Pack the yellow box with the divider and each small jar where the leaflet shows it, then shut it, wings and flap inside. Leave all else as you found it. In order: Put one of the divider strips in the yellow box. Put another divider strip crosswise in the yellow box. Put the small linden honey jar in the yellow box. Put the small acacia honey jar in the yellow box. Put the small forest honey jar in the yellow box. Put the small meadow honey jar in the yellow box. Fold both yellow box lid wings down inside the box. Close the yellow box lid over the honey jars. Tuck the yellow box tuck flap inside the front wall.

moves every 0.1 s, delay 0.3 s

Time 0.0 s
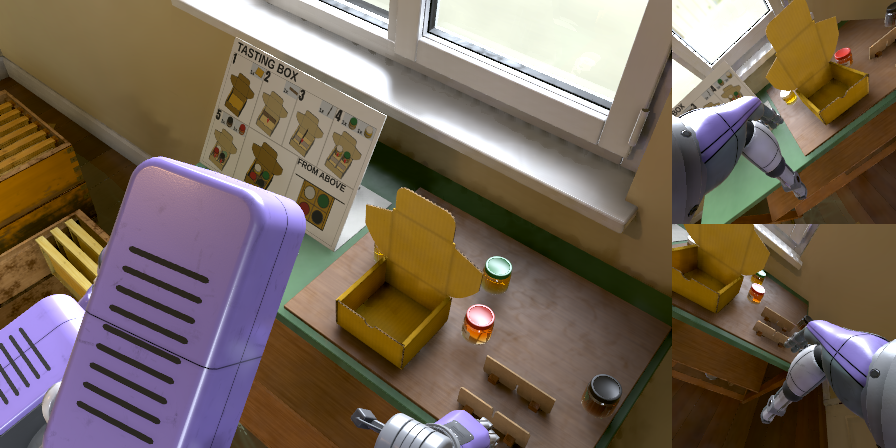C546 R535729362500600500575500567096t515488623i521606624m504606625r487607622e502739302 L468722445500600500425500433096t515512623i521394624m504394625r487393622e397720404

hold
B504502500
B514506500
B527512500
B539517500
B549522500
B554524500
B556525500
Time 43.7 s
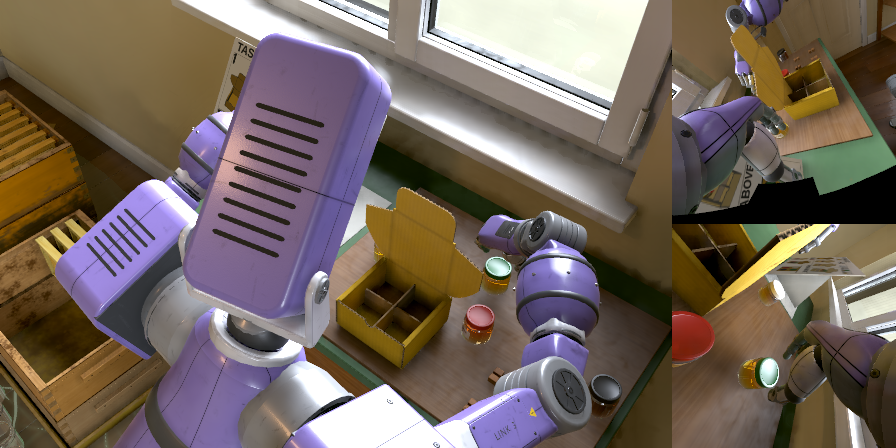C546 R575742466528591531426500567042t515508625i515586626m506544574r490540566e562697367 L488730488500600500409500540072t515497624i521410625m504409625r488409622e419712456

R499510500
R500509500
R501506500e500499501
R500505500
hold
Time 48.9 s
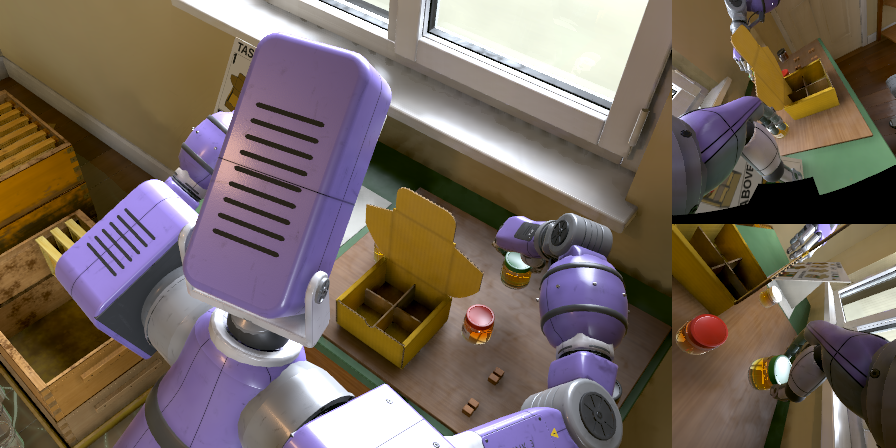C546 R581732454528591531426500567028t515518624i516577625m507545563r490543555e571695353 L488730488500600500409500540072t515497624i521410625m504409625r488409622e419712456

R503494471
R496496473500502501500t502524495
R490496473500504500500
R483497471500506500500
R479497471500506500500
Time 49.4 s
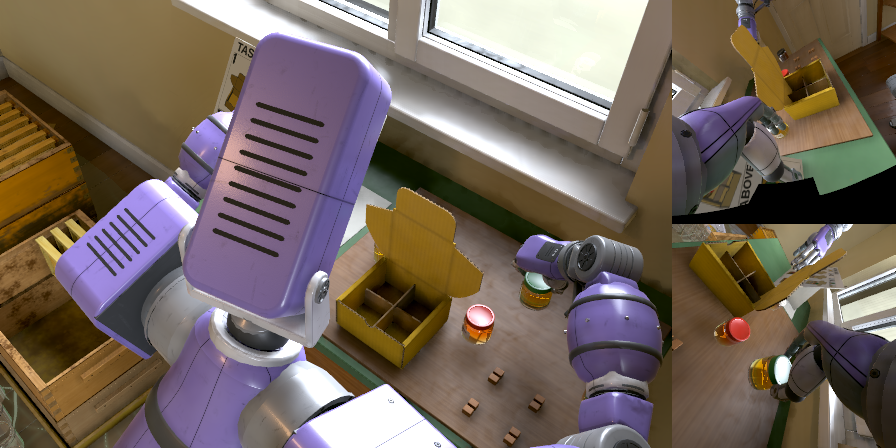C546 R585728439528591532426500567028t515518624i516577625m507545563r490543555e576695338 L488730488500600500409500540072t515497624i521410625m504409625r488409622e419712456

R476499470499506501500e502499467
R476499472499506501500
R475500478499507500500
R474500486500509500500
R468500494500511501500
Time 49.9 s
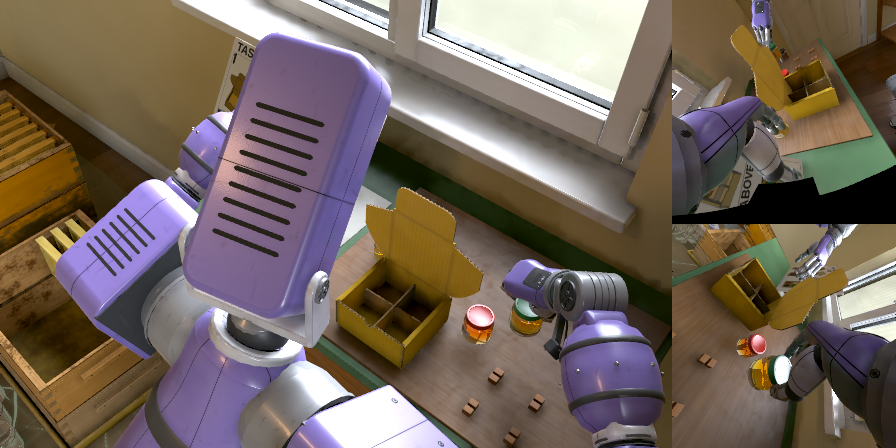C546 R575726423532591528434500575028t515518624i516576625m507545563r490543555e577696320 L488730488500600500409500540072t515497624i521410625m504409625r488409622e419712456

R463500501500512501500
R461500508500512500500
R463499513500512500500t503524494i502477495
R468498518500513500500
R474498522500513500500
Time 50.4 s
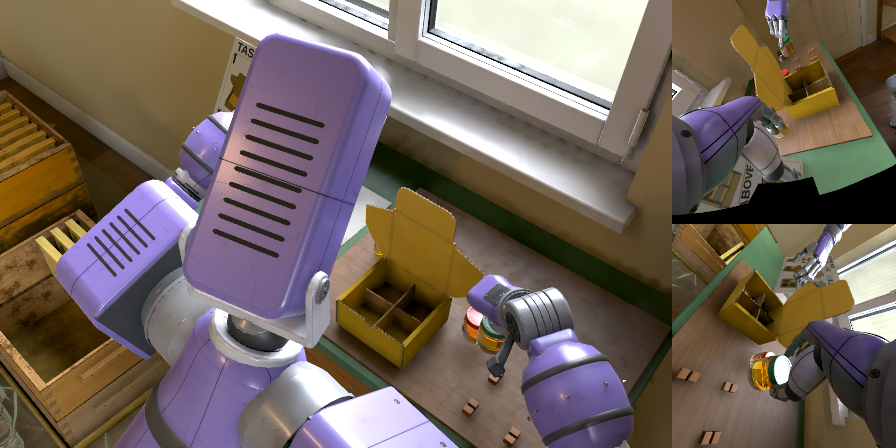C546 R558727419536591522449500586028t515518624i516576625m507545563r490543555e575700322 L488730488500600500409500540072t515497624i521410625m504409625r488409622e419712456

R478499523500512500500
R479500524500512500500
R481501524500512500500
R481501524500512500500
R483501524500511500500
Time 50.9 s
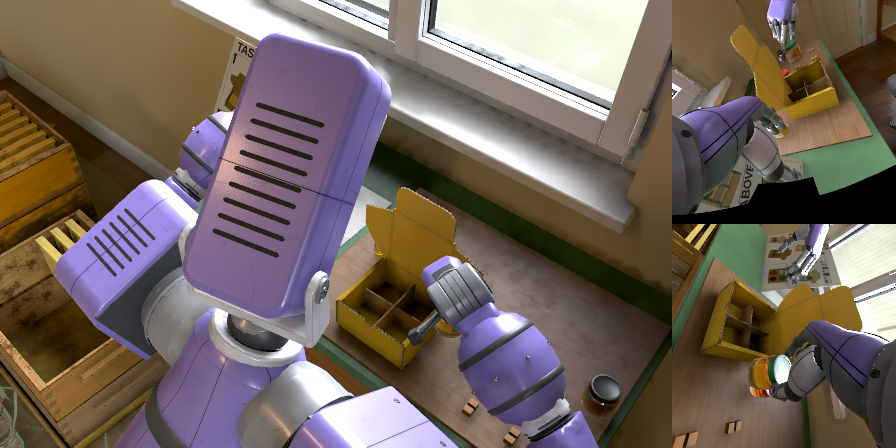C546 R544726429540591513470500595028t516518624i515577626m507545563r490543555e569706343 L488730488500600500409500540072t515497624i521410625m504409625r488409622e419712456

R485502524500510500500
R490505521500508500500e486499524
R495508518500506500500
R499513512501504499500
R500519505
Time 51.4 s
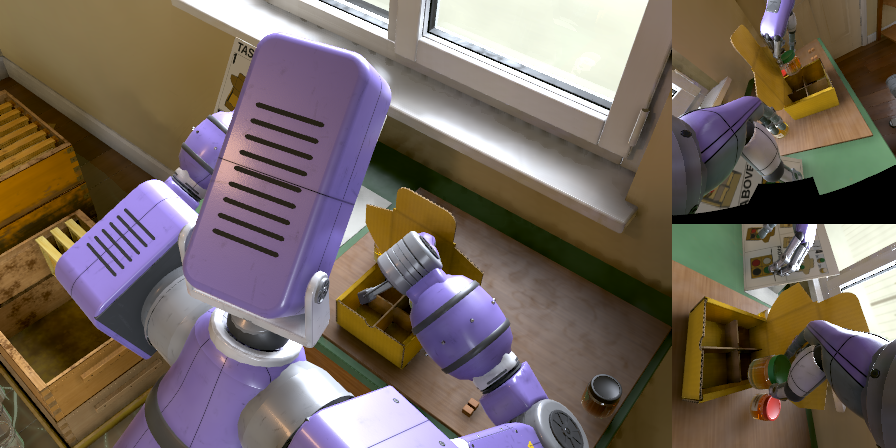C546 R535728442541591504490500600027t517519624i515577626m507545563r490543555e560708361 L488730488500600500409500541072t515497624i521410625m504409625r488409622e419712456

R501515501t500523495
hold
R500500500
hold
hold
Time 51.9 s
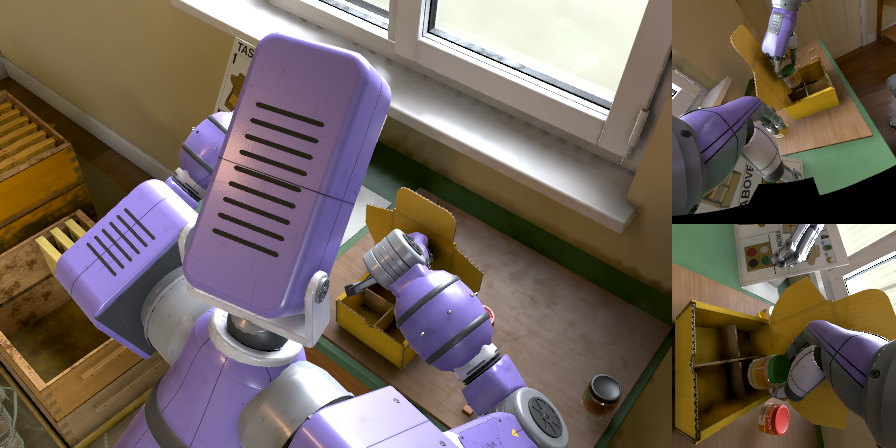C546 R534735446542591502495500600028t516518624i515577626m507545563r490543555e557710361 L488730488500600500409500541072t515497624i521410625m504409625r488409622e419712456

R500501500
R500504501
R500507501
R499509501
R499511500
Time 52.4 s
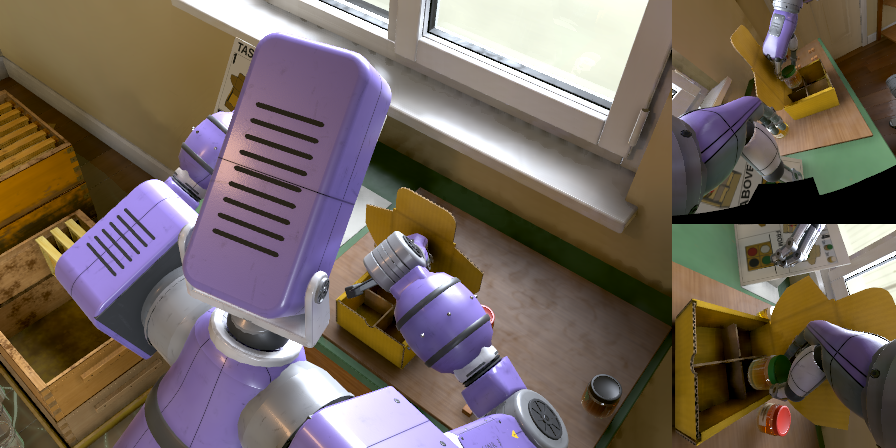C546 R535736446542591502495500600028t516518624i515577626m507545563r490543555e557710361 L488730488500600500409500540072t515497624i521410625m504409625r488409622e419712456

R499512500
R500512500
R500512500
R500511500
R500510500
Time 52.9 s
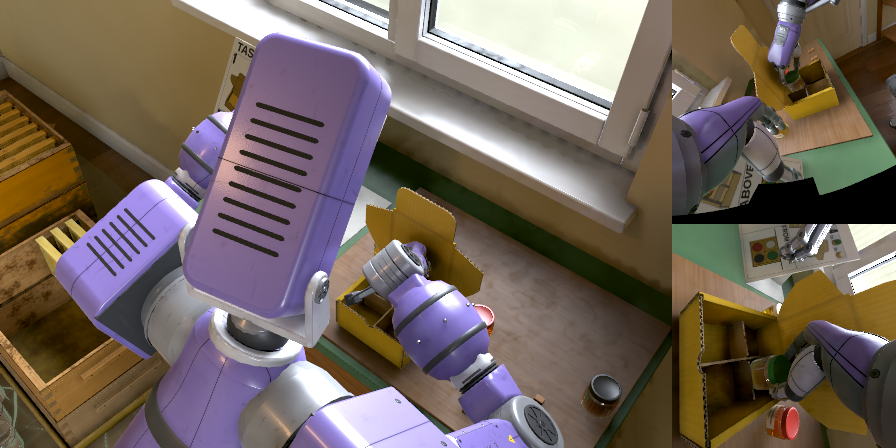C546 R534742446542591502495500600028t516518624i515577626m507545563r490543555e556713360 L488730488500600500409500540072t515497624i521410625m504409625r488409622e419712456

R500508500
R500506500
R500505500
R500504500
hold
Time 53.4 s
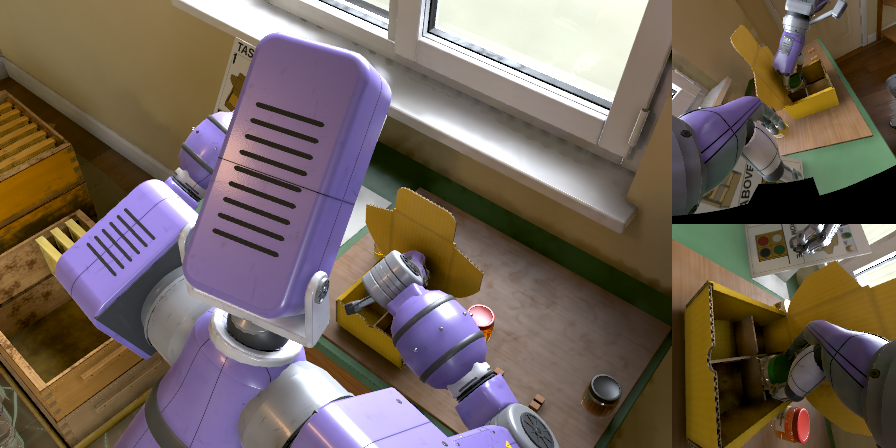C546 R534747446542591502495500600028t516518624i515577626m507545563r490543555e555715358 L488730488500600500409500540072t515497624i521410625m504409625r488409622e419712456

hold
hold
R500500499
hold
hold
R500500500
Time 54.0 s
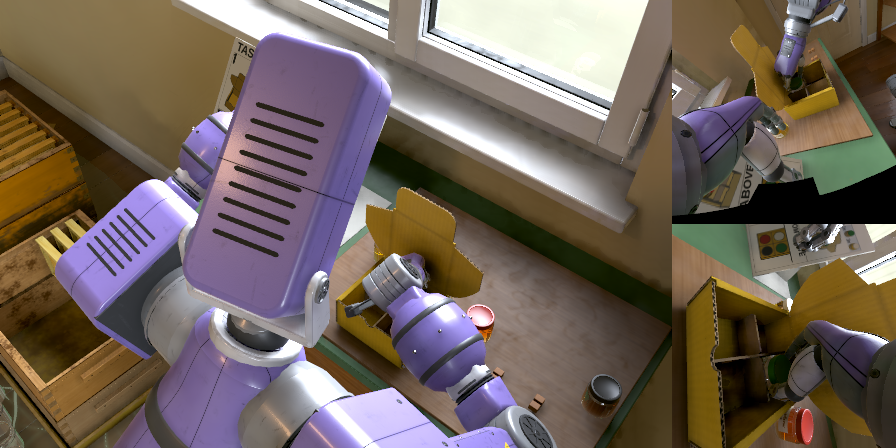C546 R534748446542591502495500600028t516518624i515577626m507545563r490543555e555716358 L488730488500600500409500540072t515497624i521410625m504409625r488409622e419712456

hold
hold
hold
R500500500t500512498i501488498
Rt500499500i500499500
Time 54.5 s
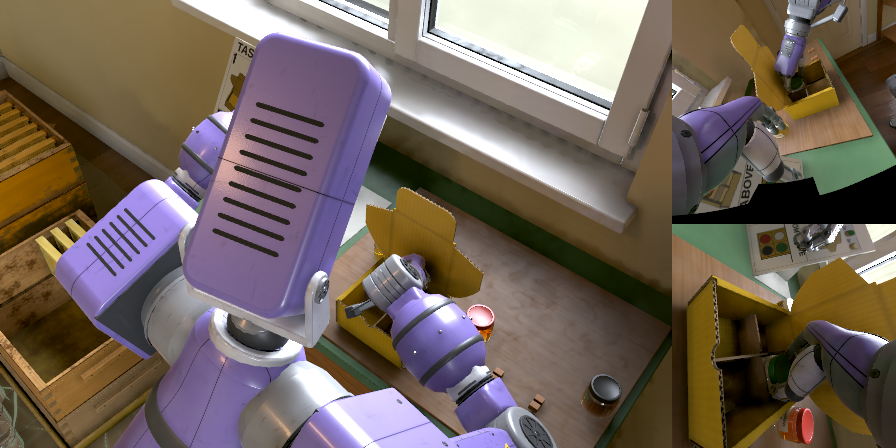C546 R534748446542591502495500600028t515518624i515577626m507545563r490543555e555716358 L488730488500600500409500540072t515497624i521410625m504409625r488409622e419712456

Ri500501500
Rt500499500i500502500
Rt500499500i500502500
Rt500498500i500502500
Rt500494500i500504500m500499504r500498504
Rt500496500i500503500m500499506r500499505
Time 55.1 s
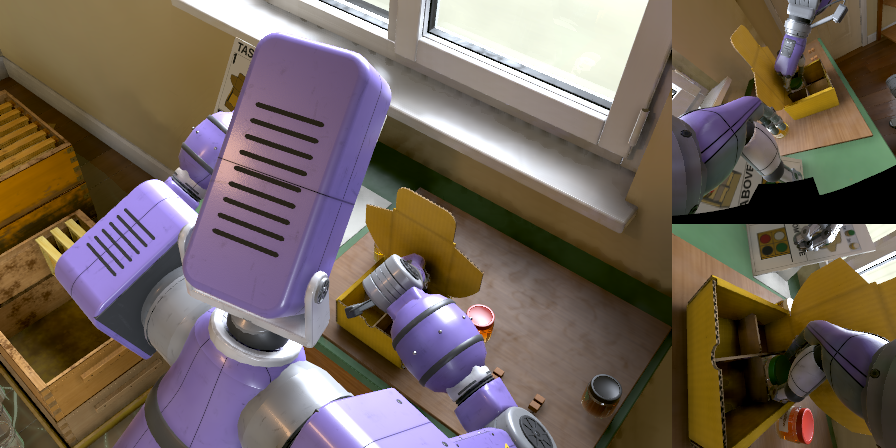C546 R535748446542591502495500600031t515516625i515579626m507545563r490543555e555716358 L488730488500600500409500540072t515497624i521410625m504409625r488409622e419712456

Ri500501500r500499505
Rm500500506r500499506
Rm500500506r500499505
Rr500499504
hold
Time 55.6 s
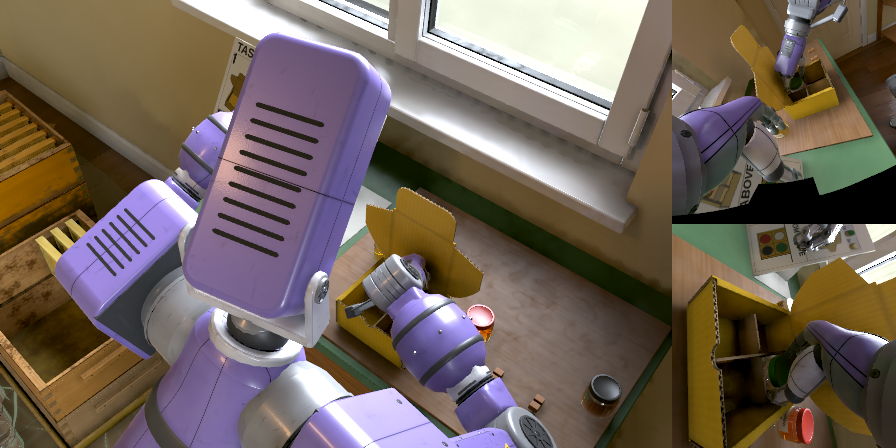C546 R534748446542591502495500600037t515512625i515582626m507544569r490541561e555716358 L488730488500600500409500540072t515497624i521410625m504409625r488409622e419712456

hold
R500497500r500500501
R500494500
R500490500
R500488499e504493503
R499485498
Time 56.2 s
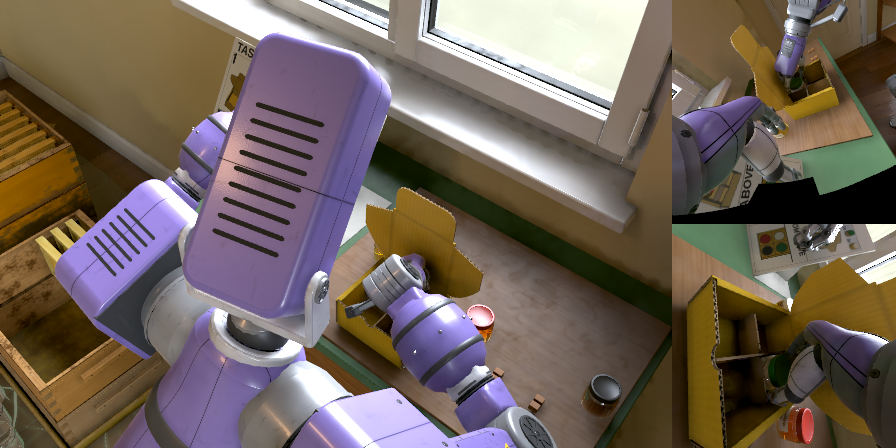C546 R535747446542591502495500600037t515511625i515582626m506544574r490540566e555715358 L488730488500600500409500540072t515497624i521410625m504409625r488409622e419712456

R498483496
R499484494
R500484493
R500490495
hold
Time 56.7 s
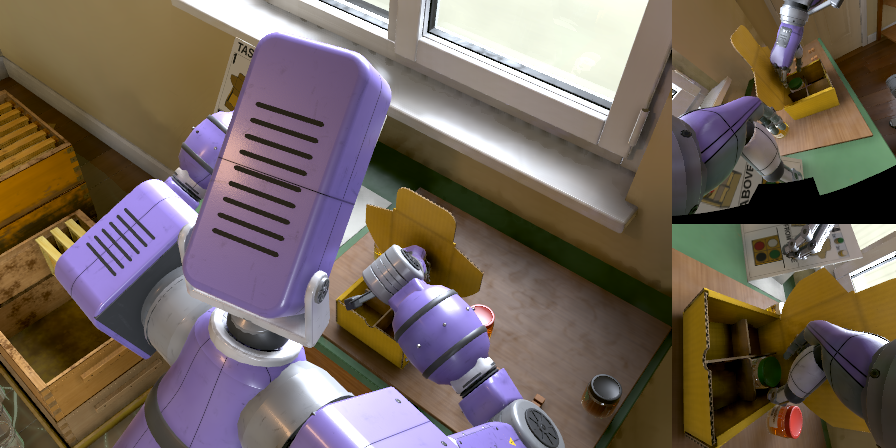C546 R534740445542591502495500600037t515511625i515582626m506544574r490541566e557712359 L488730488500600500409500540072t515497624i521410625m504409625r488409622e419712456

hold
hold
Li500499500m500501500
Lt500504501i499495501m500513497r500507499
Lt500509500i497490500m501535482r500531490
Lt500513499i495487498m501542463r502549467
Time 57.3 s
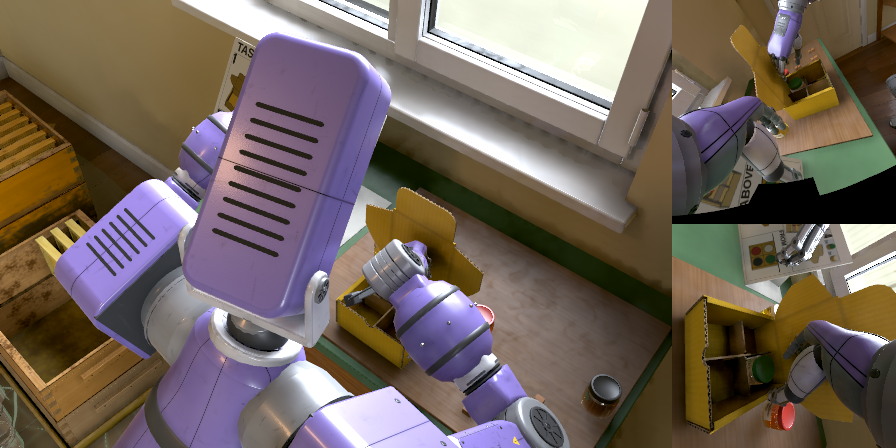C546 R534736443542591502495500600037t515511625i515582626m506544574r490541566e558712359 L488730488500600500409500540072t515497624i521410625m504409625r488409622e419712456

Lt500511498i495490498m502532454r503542450
hold
hold
Lm500501495r500501493
Lr500499495
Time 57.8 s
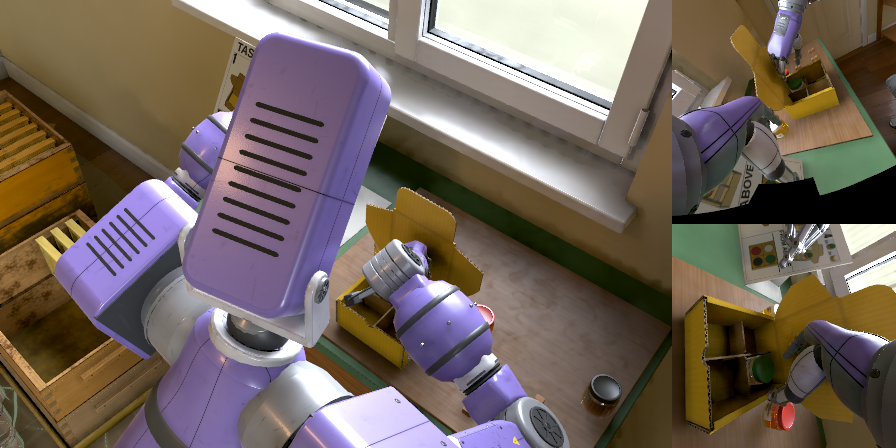C546 R534736443542591502495500600037t515511625i515582626m506544574r490541566e558712359 L488730488500600500409500540071t515511623i515394624m506455579r490460575e419712456

hold
hold
R504497492500500502500t500495500i500505500 L502498502501502500500t500490502i500504502
R508494484500500503500t500494500i500507500 L504495503501505499500t500484502i500510502
R511492480500500504500i500506500 L506494503502506499500t500484501i500511501
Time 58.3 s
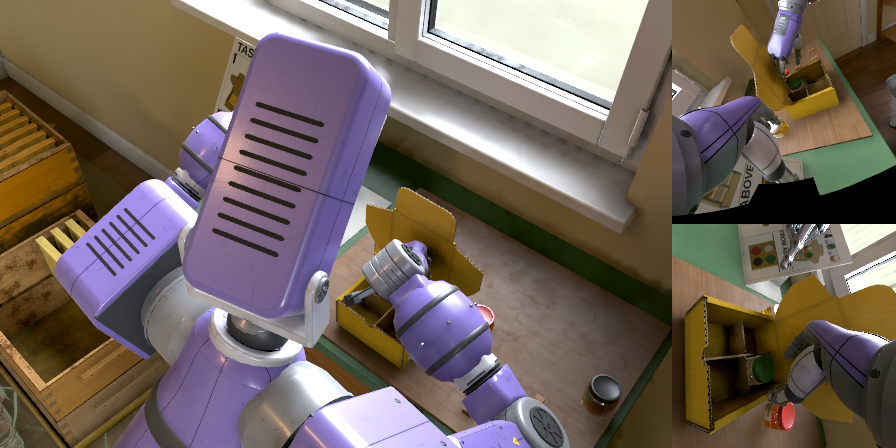C546 R534736443542591502495500600037t515511625i515582626m506544574r490541566e558712359 L488730488500600500409500540071t515512623i515394624m506456574r490460566e419712456

R513492479499500505500 L507494503502506499500t500495500i500511500e506493507
R516493480499500505500 L507495504502507499500t500497500
R518495480499500505500e515495474 L508494504502507499500t500494500i500501500e506490508
R521497479500500505500 L510494504502507499500t500482499i500511501m500500498r500500498
R522498479500500506500 L511494504502507499500t500496500i500505500m501500500r499500500
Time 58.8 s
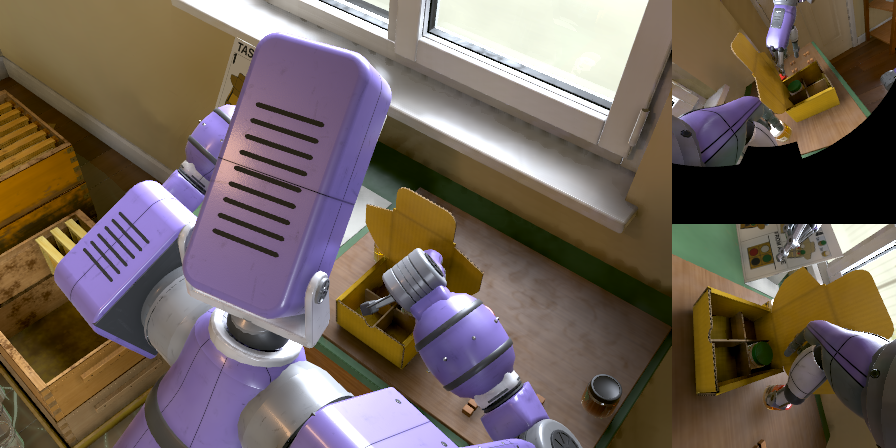C546 R540733433535593502495500600046t515506625i515588626m506544574r490541566e564711349 L491727490502600503413500550049t515497624i515410626m506456574r490460566e422709459

R525498480499500506500 L513495504502508499500t501490500i501515499m500500498r500500498e512491508
R528498481499500506500 L515495505502507499500t500510500i500495499m500500501r500500501e511488509
R529498481500500506500 L518495504501506499500
R531499481500500506500 L521496502501506499500
R531499481499500506500 L523496500501506499500m500500501
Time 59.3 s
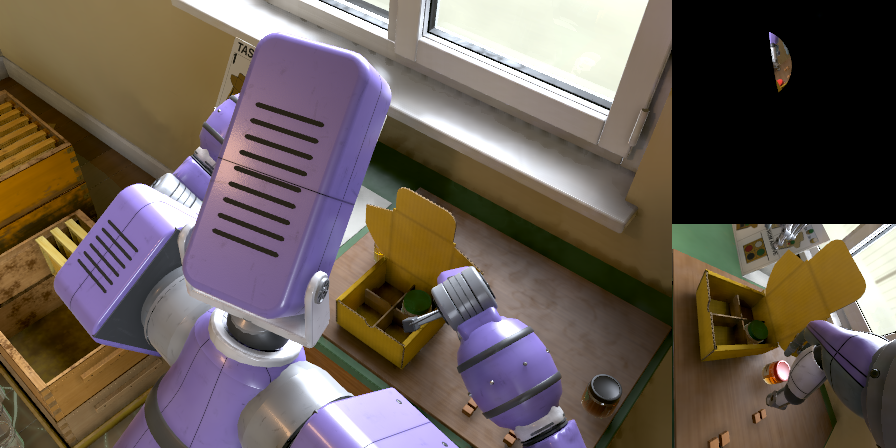C546 R552732423526597501495500600046t515506625i515588626m506544574r490541566e570708333 L498724492504600506421500561032t516486625i516421626m506456573r490460565e428704464

R531499482499500506500 L524496499501505499500
R531501485500500505500 L522498497502505498500
R533502486500501504500 L521500495502505498500
R533502487500501504500 L520503492
R533502488500501504500 L519507490502502499500
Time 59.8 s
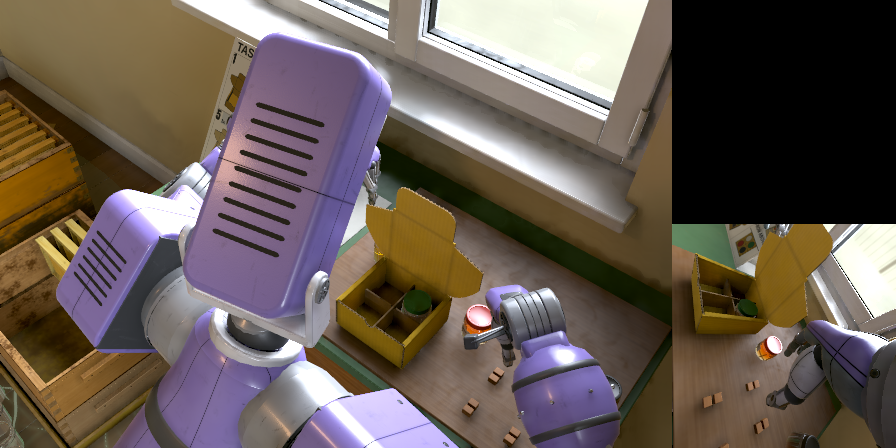C546 R568731413515599501494500600046t515506625i515588626m506544574r490541566e573703318 L509722492507600507428500569046t515495624i515412625m506456574r490460566e440702466

R533503489500500504500 L518511489502502498500
R533504490499500503500 L517513489502501498500
R532505491499501503500 L513514491501501498500
R531505492500501503500 L508515494501501498500
R529505493500501503500 L505516496
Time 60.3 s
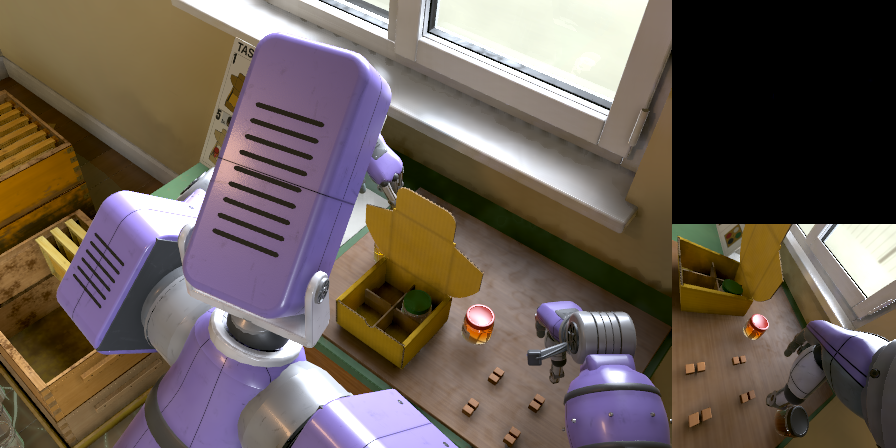C546 R585733407508600500495500600046t515506625i515588626m506544574r490541566e574700311 L520726487510599510431500572046t515495624i515412625m506456574r490460566e446705464

R527506494500500503500 L503516496501500499500
R526508496500500503500 L502516497
R525510497500500502500 L501517497
R522511497500500501500 L500517498
R519510497500500501500 L499515499501500499500
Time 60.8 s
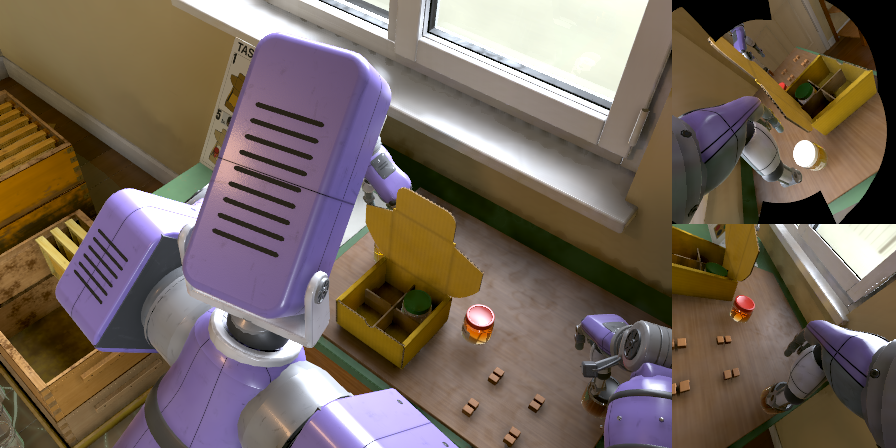C546 R600736403502600500496500600046t515506625i515588626m506544574r490541566e575699312 L522734485512599511431500573046t515495624i515412625m506456574r490460566e445709462

R511506498 L499509499
hold
hold
hold
L500504500
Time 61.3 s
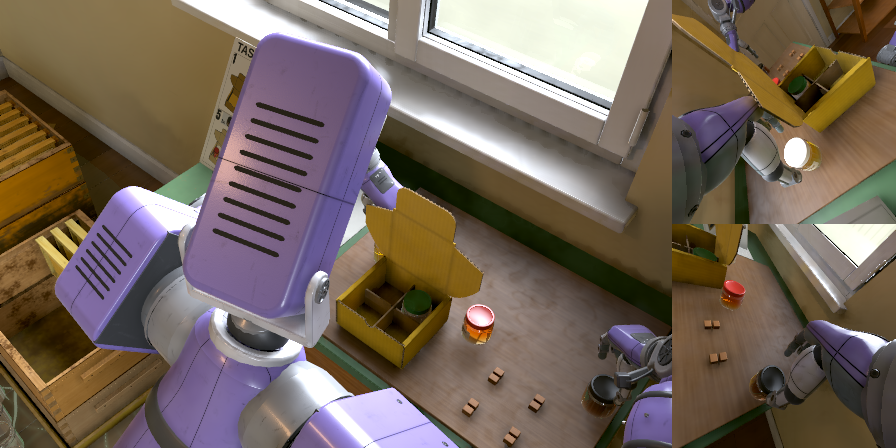C546 R608740402500600500496500600046t515506625i515588626m506544574r490541566e575700315 L522740484513598512431500573046t515495624i515412625m506456574r490460566e444711460

L500507500
L501509500
L502510501
L502511501
L501510500
L501509500
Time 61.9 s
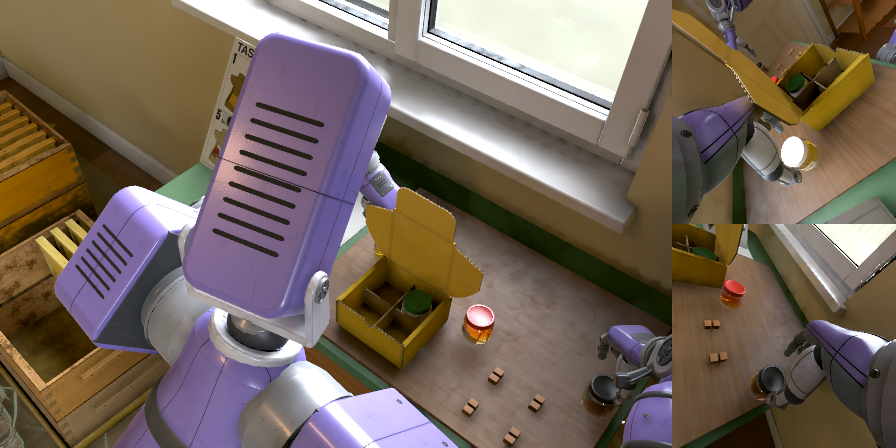C546 R607740402500600500496500600046t515506625i515588626m506544574r490541566e575700315 L523743484513598512431500573046t515495624i515412625m506456574r490460566e444712459

L501508500
L501505500
hold
hold
hold
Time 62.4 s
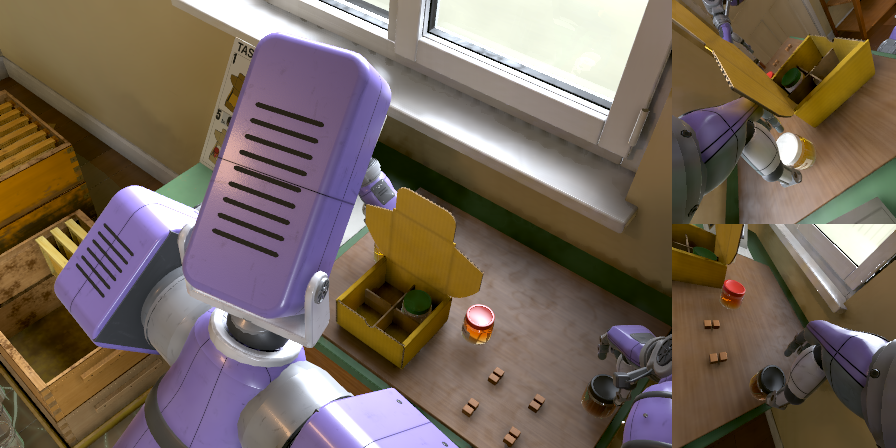C546 R607740402500600500496500600046t515506625i515588626m506544574r490541566e575700315 L523748484513598512431500573046t515495624i515412625m506456574r490460566e444714458

Lt500494500i500505500
hold
Lt500494500i500505500
Lt500495500i500505500
Lt500496500i500505500
Lt500496500i500505500
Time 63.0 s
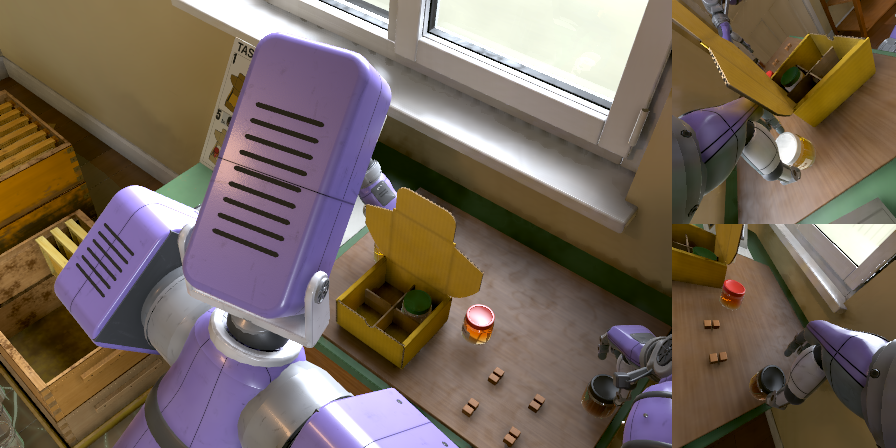C546 R608740402500600500496500600046t515506625i515588626m506544574r490541566e575700315 L523748484513598512431500573038t515490624i515416625m506456574r490460566e445714458

Lt500496500i500505500
Li500505500
Lt500496500i500499500
Lt500500501i500501500
Lt501493499i501509499m500500499r500500499
